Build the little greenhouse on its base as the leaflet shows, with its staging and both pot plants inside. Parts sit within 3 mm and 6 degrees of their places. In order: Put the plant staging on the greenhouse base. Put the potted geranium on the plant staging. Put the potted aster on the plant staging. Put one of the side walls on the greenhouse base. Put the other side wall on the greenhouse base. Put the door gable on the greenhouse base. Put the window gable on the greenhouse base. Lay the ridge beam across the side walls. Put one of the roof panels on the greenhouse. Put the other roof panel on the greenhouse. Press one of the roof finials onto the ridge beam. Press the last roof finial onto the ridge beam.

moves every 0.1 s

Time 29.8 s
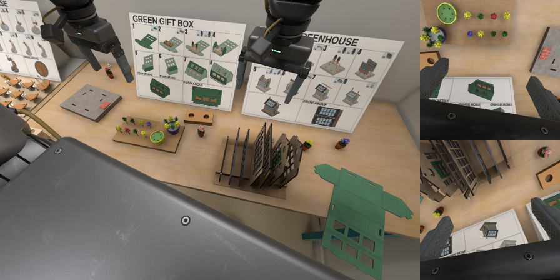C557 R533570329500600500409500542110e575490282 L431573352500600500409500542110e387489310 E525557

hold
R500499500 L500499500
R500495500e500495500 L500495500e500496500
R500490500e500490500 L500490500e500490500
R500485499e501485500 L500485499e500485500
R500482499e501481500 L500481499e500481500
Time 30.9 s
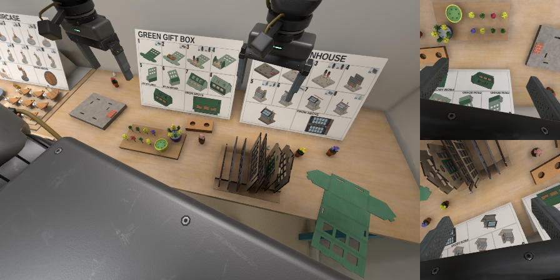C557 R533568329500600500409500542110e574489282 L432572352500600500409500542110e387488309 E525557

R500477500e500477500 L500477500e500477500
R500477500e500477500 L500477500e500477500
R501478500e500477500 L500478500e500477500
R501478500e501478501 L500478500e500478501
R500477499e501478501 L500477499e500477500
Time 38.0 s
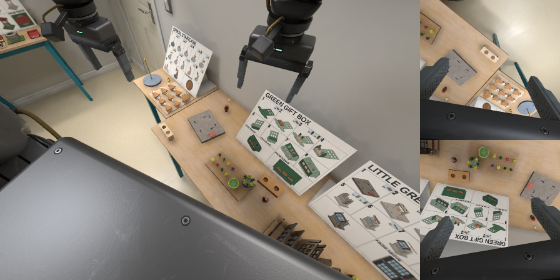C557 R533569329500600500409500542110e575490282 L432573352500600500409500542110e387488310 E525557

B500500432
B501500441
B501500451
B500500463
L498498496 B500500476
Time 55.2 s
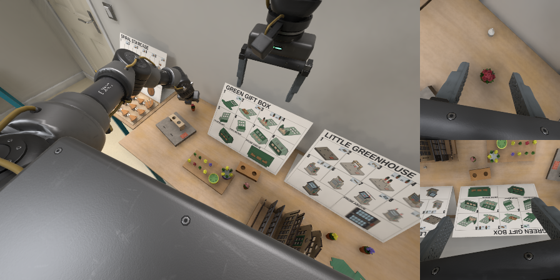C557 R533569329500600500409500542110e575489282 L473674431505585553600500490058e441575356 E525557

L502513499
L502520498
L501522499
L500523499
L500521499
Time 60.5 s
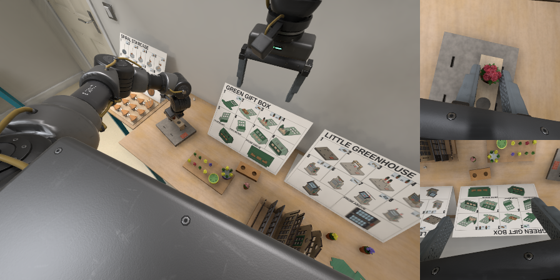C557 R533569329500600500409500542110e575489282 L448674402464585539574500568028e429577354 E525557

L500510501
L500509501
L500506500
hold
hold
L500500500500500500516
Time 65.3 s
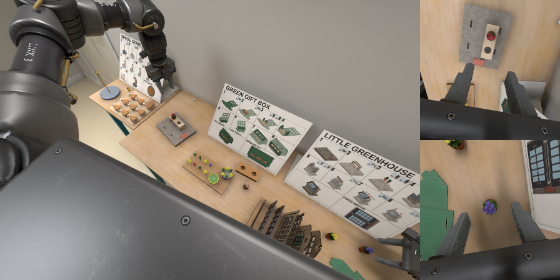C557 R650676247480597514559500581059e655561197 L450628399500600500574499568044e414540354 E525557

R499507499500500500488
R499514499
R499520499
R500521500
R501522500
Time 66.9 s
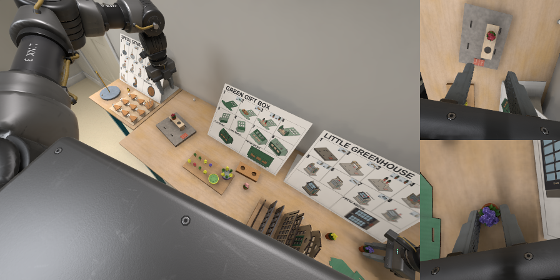C557 R651690247480597514559500581029e654568205 L450628399500600500574499568044e414540354 E525557

hold
hold
R500500500500500500494
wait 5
R498484502 L504498483e491495496
R493469507500499499500 L508496463e483488492
R482461523500494498500 L512494443
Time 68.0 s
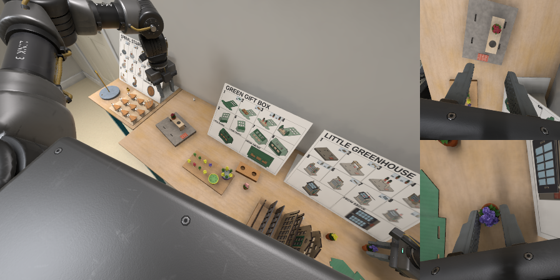C557 R649682248481597514558499582029e655565202 L452627390500600500574499568044e410537352 E525557

R470465538500489496500e503485520 L512493434499500500500
R463470549499483494500 L513494435
R461473551499480493500 L511496446
R460473549498478492500 L507498467
R458470546498477492500
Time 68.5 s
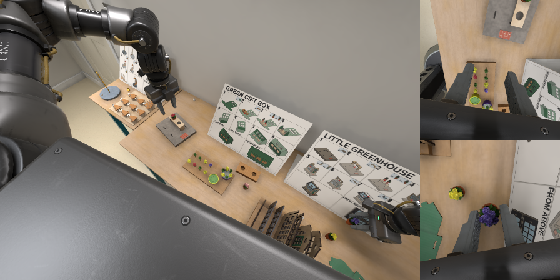C557 R631668271488599508530496595029e655560218 L458625366500600500574500568044e403536349 E525557

R456468542498476492500e491483562 L501499497
R455467540498476493500 L500500499
R455468539497478494500
R456469539497480494500 L499500500500500500500
R460472537497483495500e472478561 L500500500e500500500
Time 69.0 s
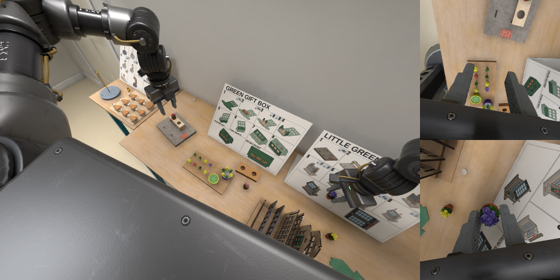C557 R610652290498600502493498600029e648551249 L458625366500600500574500568044e403536349 E525557

R467476533498487497500
R480485520499493499500
R492493508
R500499500500500500500
hold
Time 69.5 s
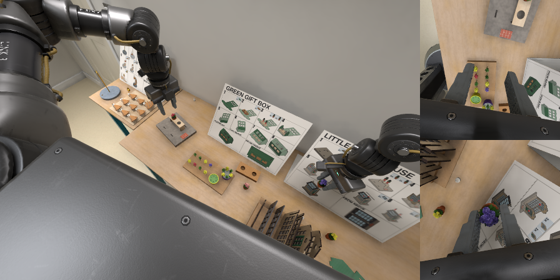C557 R603647297500600500484500599029e641546262 L458625366500600500574500568044e403536350 E525557

hold
hold
hold
R499500501 L499500500
L499500500
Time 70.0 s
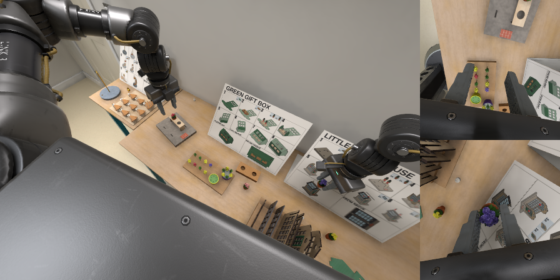C557 R603647297500600500484500599029e641546262 L458625366500600500574500568044e403536349 E525557

L500500500
hold
hold
hold
B500500498
B500500494
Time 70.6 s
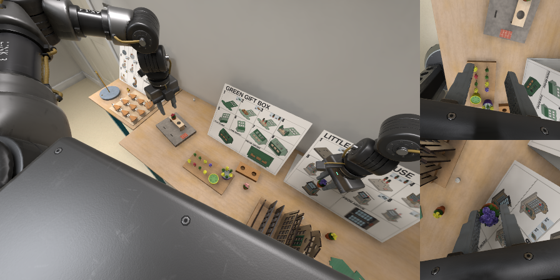C557 R603647298500600500484500599029e640546262 L458625366500600500574500568044e403536349 E525557

B500500487
B500500480
R501500499 B500500472
B500500466
B500500459
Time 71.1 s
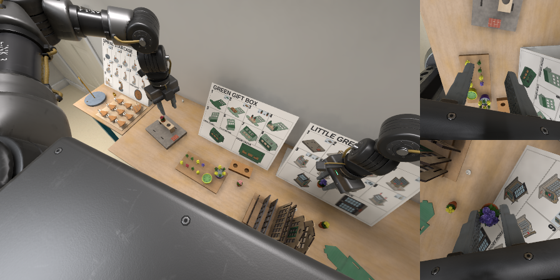C557 R603647297500600500484500599029e640546264 L458625366500600500574500568044e401536348 E525557

R501500499 L502500500 B500500454
B500500448
B500500442
B500500437
R501500499 L501499499 B500500433
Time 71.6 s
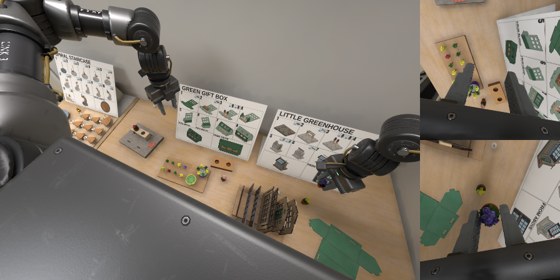C557 R603647297500600500484500599029e640546265 L458625366500600500574500568044e401536347 E525557

B500500429
B500500425
B500500421
B500500418
R500500499 B500500417
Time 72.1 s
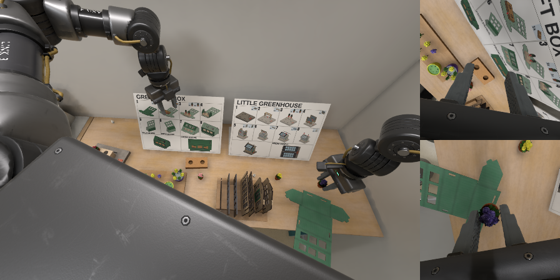C557 R603647297500600500484500599029e639546266 L458625366500600500574500568044e400536347 E525557

B500500416
B500500414
B500500412
B500500413
B500500414
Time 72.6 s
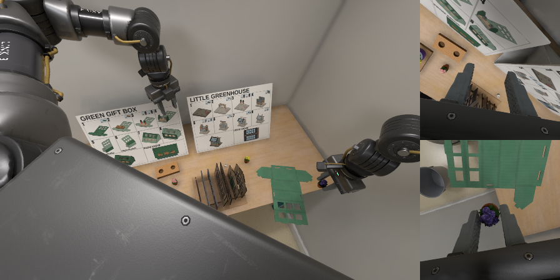C557 R603647297500600500484500599029e639546266 L458625366500600500574500568044e400536347 E525557

B500500415
B500500416
B500500418
B500500422
B500500426
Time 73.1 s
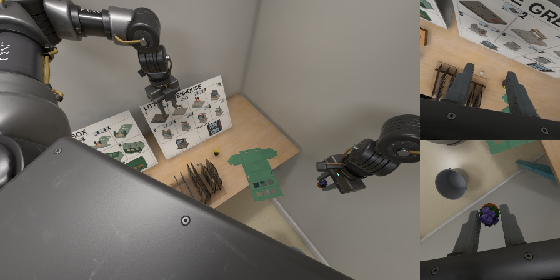C557 R603647297500600500484500599029e639546266 L458625366500600500574500568044e400536347 E525557

B500500429
B500500433
B500500439
B500500445
B500500449
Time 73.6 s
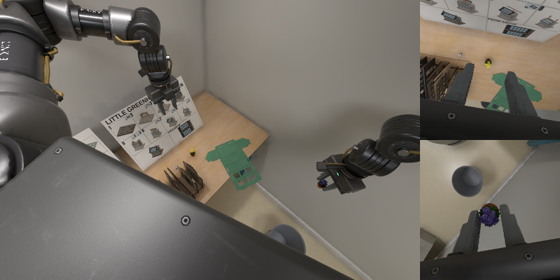C557 R603647297500600500484500599029e640546264 L458625366500600500574500568044e401536348 E525557

L499500500 B500500455
B500500461
R499499501 B500500468
L499500500 B500500475
L498500500 B500500481
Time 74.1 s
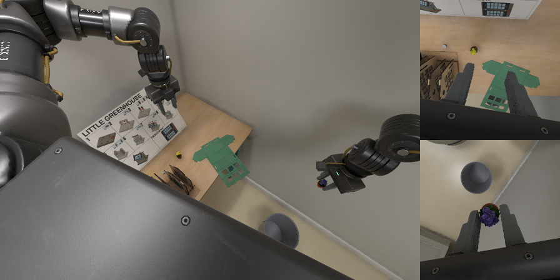C557 R602647297500600500484500599029e640546263 L458625366500600500574500568044e402536349 E525557

B500500488
R499500501 L498500499
B496500500
R499500500 B490500500
B482500500
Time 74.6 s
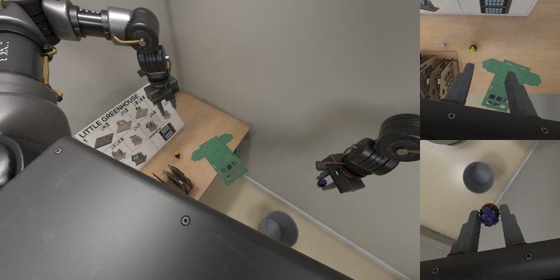C558 R602648297500600500484500599029e640546262 L457625365500600499574500568044e403536349 E525557

B475500500
B467500500
B460500500
B454500499
B448500499
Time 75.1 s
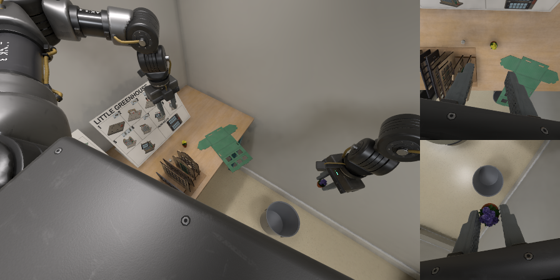C557 R602647297500600500484500599029e641546264 L458625366500600500574500568044e404536351 E525557

B443500499
B439500499
B435500499
B431500499
B428500499
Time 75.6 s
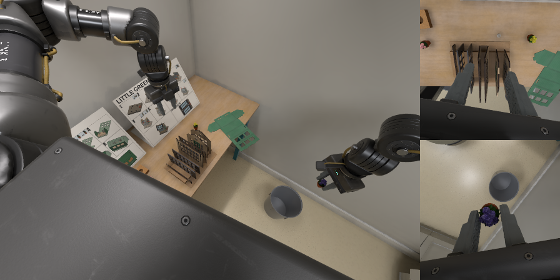C557 R602647297500600500484500599029e642546265 L458625366500600500574500568044e404536352 E525557

B427500499
B427500499
B427500499
B428500499
B428500499
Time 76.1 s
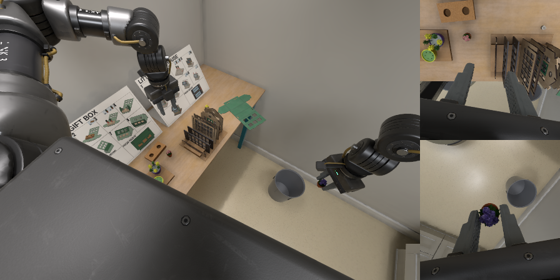C557 R602647297500600500484500599029e642546265 L458625366500600500574500568044e405536353 E525557

B431500499
B434500499
B439500499
B443500499
B448500499
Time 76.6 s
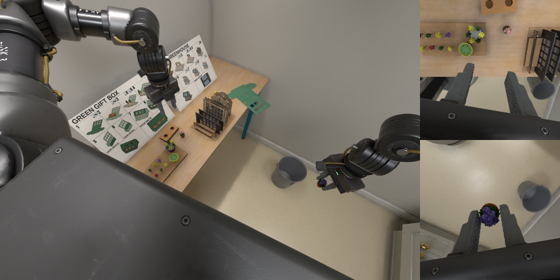C557 R603647298500600500484500599029e642546265 L458625366500600500574500568044e404536352 E525557

B453500499
B460500499
B467500499
B474500500
B481500500
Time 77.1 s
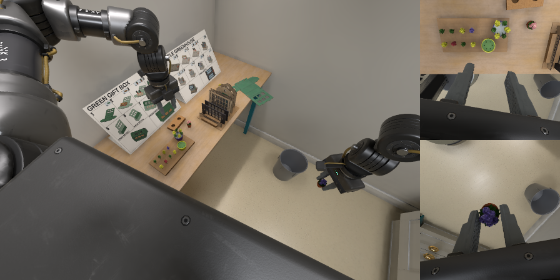C557 R603647298500600501484499599029e641546264 L458625366500600500574500568044e404536351 E525557

B489500500
B496500501
B500500505
B500500513
L500500501 B500500522
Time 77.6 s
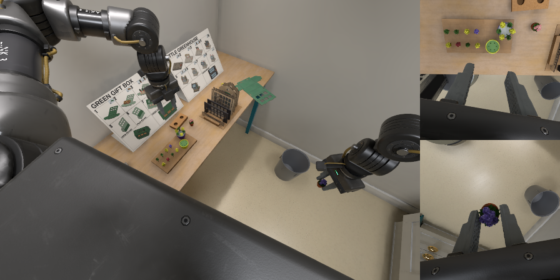C557 R602648297500600500484500599029e640546260 L457625366500600500574500568044e404536350 E525557

R498499500 B500500531
L497499499 B500500537
B500500544
B500500552
R500500501500499500500 L500501500 B500500559
